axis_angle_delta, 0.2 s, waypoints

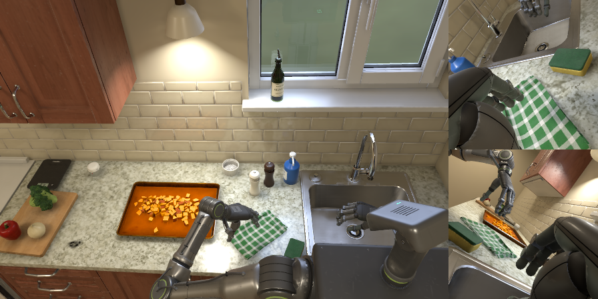R 544 -39 988, 11 61 -79, 15 77 62, 40, tips 18 26 148, 25 84 149, 5 84 149, -15 85 145, -33 88 130. L 471 390 1028, -1 -2 -100, -58 81 -1, 114, tips 18 12 147, 26 -123 149, 4 -123 149, -15 -124 145, -33 -122 123. Camera -383 311 2292, 73 11 -68, 9 -99 -7

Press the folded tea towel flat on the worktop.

right position: 0.1 0.0 0.0; rotation: -0.90 -0.41 -0.15 0.1; gripper: 4.0; thumb: 0.0 0.0 0.0; index: 0.0 0.0 0.0; middle: 0.0 0.0 0.0; ring: 0.0 0.0 0.0; little: 0.0 0.0 0.0
left position: -3.0 0.7 1.2; rotation: 0.77 -0.23 -0.60 0.8; gripper: 11.4; thumb: 0.0 0.0 0.0; index: 0.0 0.0 0.1; middle: 0.0 0.0 0.0; ring: 0.0 0.0 0.0; little: 0.0 0.0 0.0
